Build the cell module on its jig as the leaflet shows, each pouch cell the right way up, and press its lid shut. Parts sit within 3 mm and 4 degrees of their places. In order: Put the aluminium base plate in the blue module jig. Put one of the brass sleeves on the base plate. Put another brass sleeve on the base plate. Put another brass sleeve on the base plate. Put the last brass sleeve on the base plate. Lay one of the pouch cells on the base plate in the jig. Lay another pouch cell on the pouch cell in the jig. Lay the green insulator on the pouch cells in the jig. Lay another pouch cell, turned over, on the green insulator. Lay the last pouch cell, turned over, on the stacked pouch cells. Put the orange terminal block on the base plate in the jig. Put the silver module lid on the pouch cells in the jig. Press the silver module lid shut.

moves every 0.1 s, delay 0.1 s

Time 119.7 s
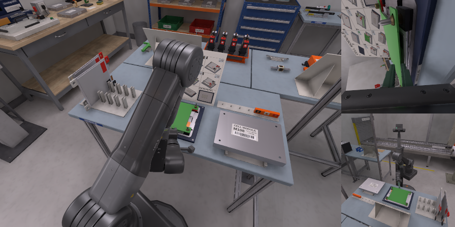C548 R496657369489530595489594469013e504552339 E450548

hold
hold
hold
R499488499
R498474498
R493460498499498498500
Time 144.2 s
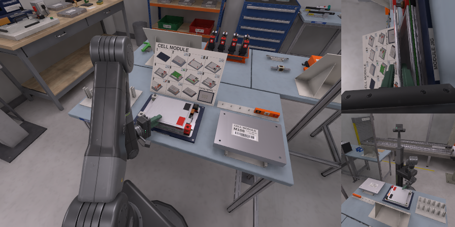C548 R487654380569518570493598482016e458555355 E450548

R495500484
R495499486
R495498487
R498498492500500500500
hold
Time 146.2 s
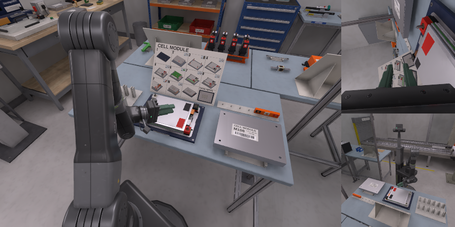C548 R505636381593516533481598506023e455538341 E450548

R527502512514521505500
R526502511515520506500
R525502511515520506500
R525501511515519506504
R523502511515519507500
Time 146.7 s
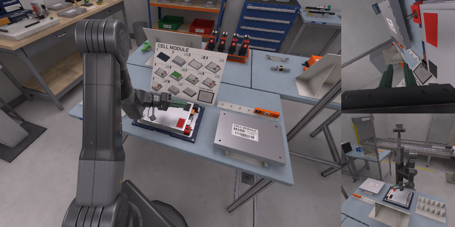C548 R520637388598522500480590539023e460543346 E450548

R523502511515519508505
R522502512516518508500
R522503512516517507506
R522503512516517508500
R522503512517517509500
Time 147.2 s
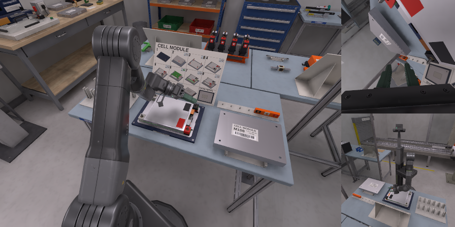C548 R532638395589539476487572569029e466548350 E450548

R521503513517516509500
R521503514517515509503
R521503514517515509500
R521503514518515509500
R522503515518515510500
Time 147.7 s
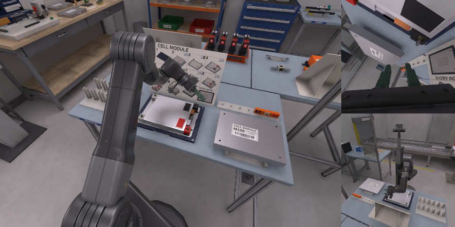C548 R544641402571562467502545589032e476553351 E450548

R522502516518515511503
R522503517518514511500
R522502518518513510500
R521502517517512510500
R519501515516510509500
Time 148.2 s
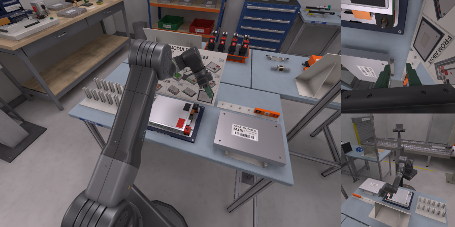C548 R556643412548584475522516596035e487559352 E450548

R514501511512507507500
R509500508508505504500
R505500504504503502500
hold
R499499499
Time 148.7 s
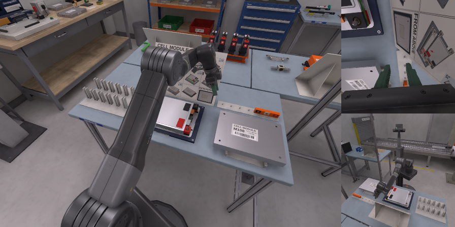C548 R563643418535593487533501594035e493563352 E450548

hold
hold
hold
R499500499
hold
hold
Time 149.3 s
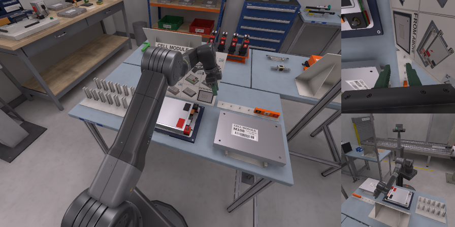C548 R563643418535593487533501594035e493563352 E450548

hold
B497499500
B490496500
B479493500
B467489500
B457485500
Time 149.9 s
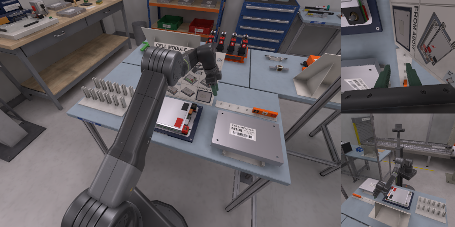C548 R563644418536592487533501594035e494563352 E450548

B450482500
B445480500
B441478500
R499499499 B439478500
B439478500
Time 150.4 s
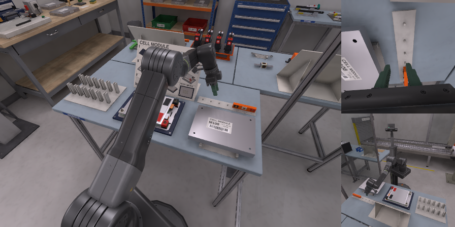C548 R563644418535593487533501594035e494563352 E450548

B442480500
B448481500
B455484500
B464487500
B474491500
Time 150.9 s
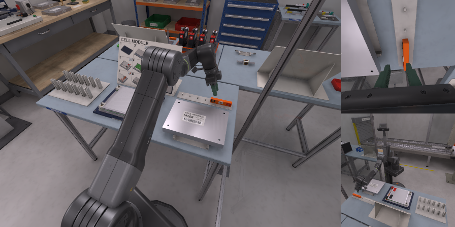C548 R562644418535593487533501594035e493563352 E450548

B485495500
hold
hold
hold
hold
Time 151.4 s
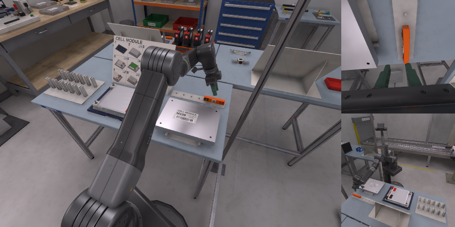C548 R563643418535593487533501594035e493563352 E450548

hold
hold
hold
R502507503
R505516508
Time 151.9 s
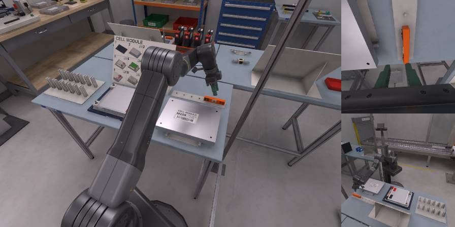C548 R563644418535593487533501594035e493563352 E450548

R507524511501500500500
R506526511
R504526507
R501525503
R500521500
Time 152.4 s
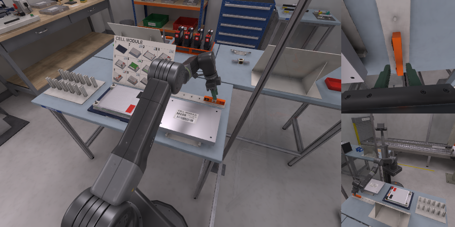C548 R566657423535593487534500594035e496575357 E450548

R500516499
R500508499
hold
hold
R499499499500500500465
hold
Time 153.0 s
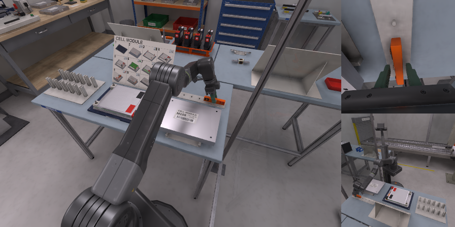C548 R566663423535593488533500594035e497579358 E450548

hold
hold
hold
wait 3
R499488499
R497476499
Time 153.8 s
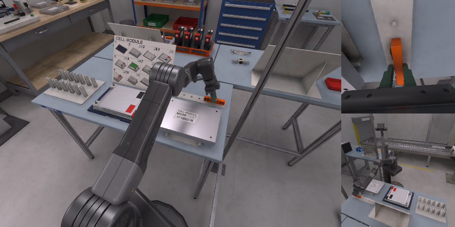C548 R566663423535593487534500594021e497579358 E450548

R490464500
R481458499500499500500
R468459497500493500500
R457466495500486500500
R447481493500479500500
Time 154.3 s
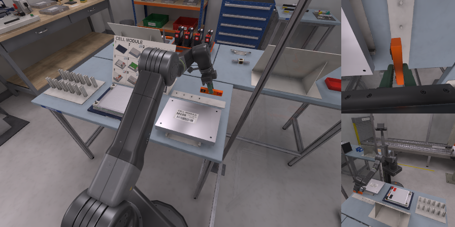C548 R555644423536593490526500596021e491565354 E450548

R441495491500473500500
R439501490500470500500
R438501490500469500500
R438501490500469501500
R437501490499469501500
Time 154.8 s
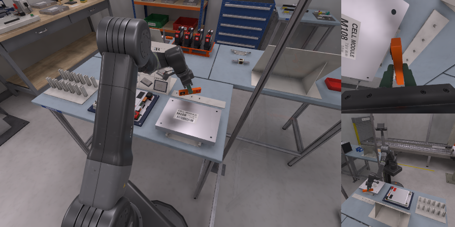C548 R524642419537592510474500596021e473541342 E450548

R437501490500470500500
R437501490500470500500
R437501490500469501500
R438501490500469501500
R441501490500471500500
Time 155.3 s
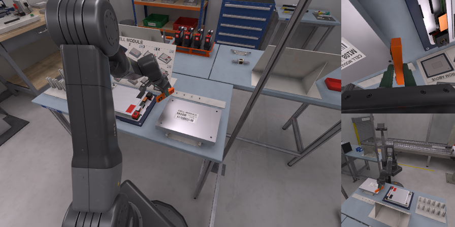C548 R490643414525592529425500566021e459529331 E450548

R445503491500475500500
R455511494500481501500
R467519498500487501500
R480521501
R489516501500498500500
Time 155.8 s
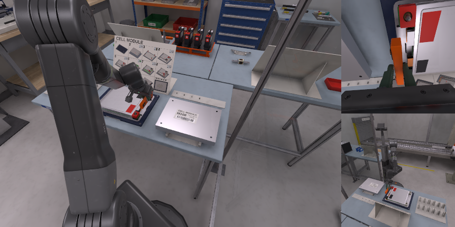C548 R466649411513593536406500534021e450527328 E450548

R495508500
R498502499
hold
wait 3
R501498499
R502498499
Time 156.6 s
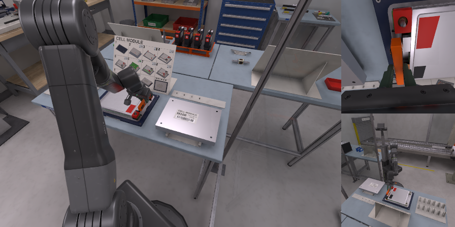C548 R464653411513593536406500534021e448529331 E450548

hold
hold
hold
R499506499
R498513498499500500500
R498515498
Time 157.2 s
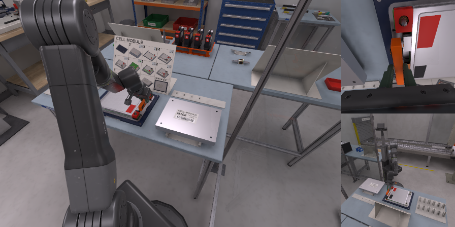C548 R464654412513593536406500534021e448530331 E450548

R499512499
R500511499
R500509498
R500504499
R500501498
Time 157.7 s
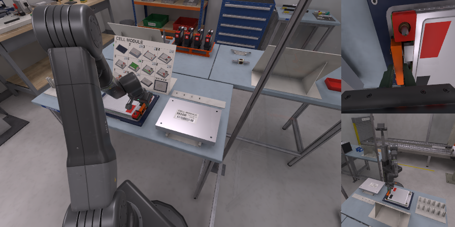C548 R463661411513593535406500534021e448534336 E450548

hold
hold
R500500498500500499510
R500500498500500499508
hold
hold
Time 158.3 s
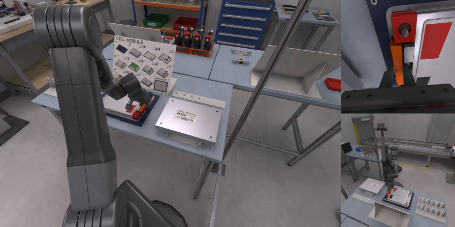C548 R463661411513593535406501534021e448534336 E450548

R500500499500500500500
hold
hold
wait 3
R500489499
R500478498
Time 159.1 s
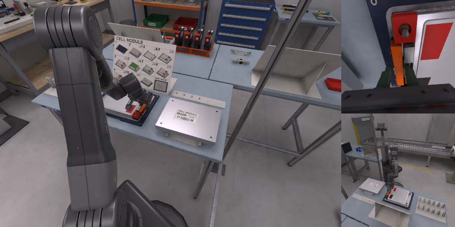C548 R463662411513593535406501534029e448534336 E450548

R503467497501501501500
R508463494503502502500
R523471486508505504500
R538484477513509507500
R543492474515511509500
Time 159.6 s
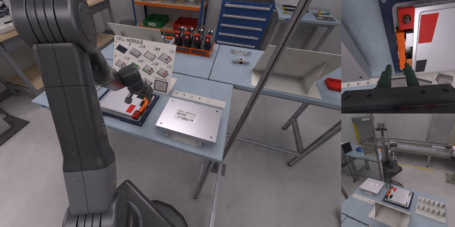C548 R468647408512591540407496537029e451525325 E450548

R539495476514511509500
R536496479513510509500
R534495480512510509497
R534495479512510510500
R536495478512511511500
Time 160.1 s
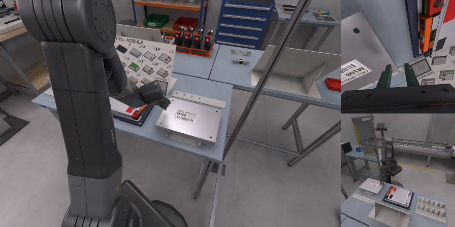C548 R489644397507580560419469550029e464520317 E450548

R541494475515513513500
R546493472517515515500
R550493470519516517500
R552493470520516518500
R552492470521516518497
